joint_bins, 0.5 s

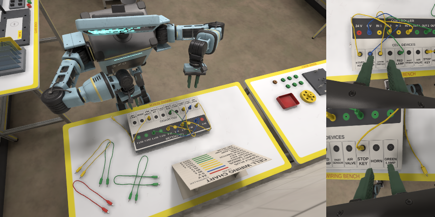R joints 129 29 -87 124 -93 88 -89, 419 -62 179, 24 8 -97, 10 -99 -5, 28. L joints 139 65 -83 123 -85 86 -141, 474 266 282, 40 -15 -90, -35 -94 0, 28. Torso joints 383. Base. Camera 894 -157 1056, -40 24 -88, 41 91 7

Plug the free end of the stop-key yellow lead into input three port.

116 153 132 107 184 141 96 64 127 128 127 129 127 127 128 64 130 128 128 128
